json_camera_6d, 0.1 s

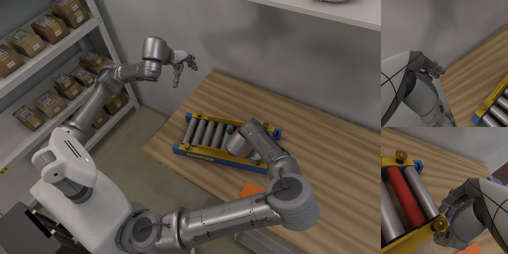R 287 136 1102, 11 57 81, 96 -27 6, 37, tips 14 24 134, 26 77 135, 7 77 135, -11 44 71. L -20 -209 1092, 12 58 80, -59 69 -41, 104, tips 9 10 133, 25 -112 135, 7 -113 135, -11 -113 131. Base. Camera 1103, -12 -58 -80
{"right": {"position": [0.287, 0.136, 1.102], "rotation": [-0.259, -0.773, 0.579, 0.960, -0.274, 0.063], "gripper": 0.037, "thumb": [0.014, 0.024, 0.134], "index": [0.026, 0.077, 0.135], "middle": [0.007, 0.077, 0.135], "ring": [-0.011, 0.044, 0.071]}, "left": {"position": [-0.020, -0.209, 1.092], "rotation": [0.797, 0.427, -0.427, -0.592, 0.693, -0.412], "gripper": 0.104, "thumb": [0.009, 0.010, 0.133], "index": [0.025, -0.112, 0.135], "middle": [0.007, -0.113, 0.135], "ring": [-0.011, -0.113, 0.131]}, "base": [0.000, 0.000, 0.000]}

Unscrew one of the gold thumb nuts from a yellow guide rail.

{"right": {"position": [0.287, 0.136, 1.103], "rotation": [0.169, -0.812, 0.559, 0.978, 0.067, -0.199], "gripper": 0.036, "thumb": [0.014, 0.024, 0.134], "index": [0.026, 0.077, 0.135], "middle": [0.007, 0.077, 0.135], "ring": [-0.011, 0.044, 0.071]}, "left": {"position": [-0.020, -0.209, 1.092], "rotation": [0.797, 0.427, -0.427, -0.592, 0.693, -0.411], "gripper": 0.104, "thumb": [0.009, 0.010, 0.133], "index": [0.025, -0.112, 0.135], "middle": [0.007, -0.113, 0.135], "ring": [-0.011, -0.113, 0.131]}, "base": [0.000, 0.000, 0.000]}
